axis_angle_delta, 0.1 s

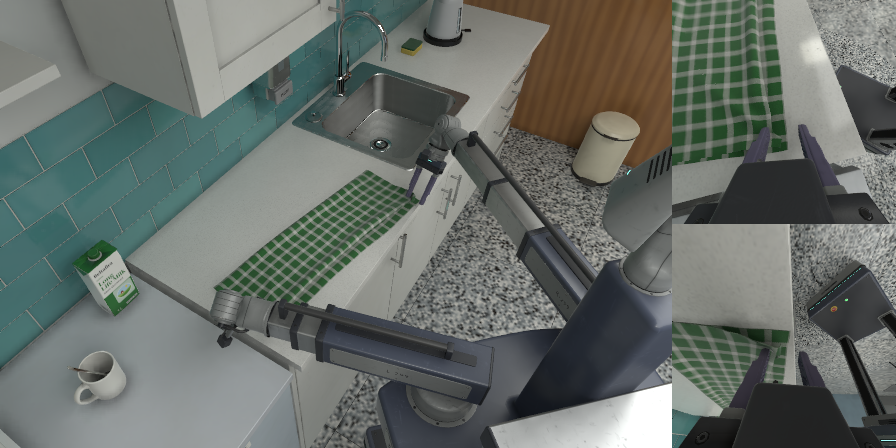R 700 -7 31, -29 41 -87, -82 -58 0, 40. L 349 483 30, 29 -40 -87, -81 -58 0, 40. Camera -328 482 1123, 66 -15 -74, -22 -98 0

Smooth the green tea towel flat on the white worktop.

right position: 0.8 0.6 1.2; rotation: 0.80 0.60 0.00 5.7
left position: 0.7 0.6 1.2; rotation: -0.80 -0.61 0.00 5.2
